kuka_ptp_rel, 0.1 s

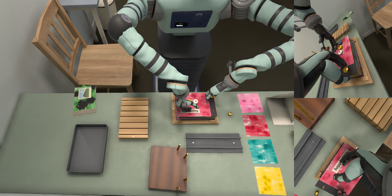R joints 127 44 -118 97 136 -45 172, 549 -1 90, 18 80 -57, -13 -55 -82, 35, tips 13 15 105, 20 63 105, 5 62 105. L joints 95 70 -83 120 98 -47 21, 481 101 72, -1 1 -100, -43 90 2, 25, tips 14 -20 104, 20 -59 105, 5 -58 105. Torso joints 150. Base. Camera 892 -163 883, -45 -6 -89, -2 100 -5

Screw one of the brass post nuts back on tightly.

R: GRIP(37.2)
R: SET_middle({middle_x 0.0, middle_y 1.5, middle_z 0.1})
L: PTP_REL {A1 0.40, A2 -1.25, A3 -0.09, A4 2.85, A5 -7.46, A6 -7.89, A7 20.41}
L: GRIP(26.7)
